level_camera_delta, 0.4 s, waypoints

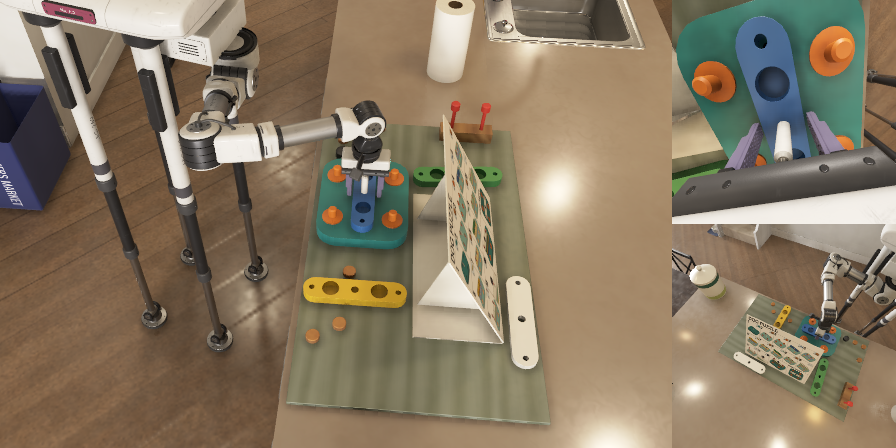R 80 1161 1109, 0 100 -1, -100 0 8, 62. Base. Camera 1226, 1 76 65, 100 -1 0

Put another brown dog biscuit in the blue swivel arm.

R501489500500500500509
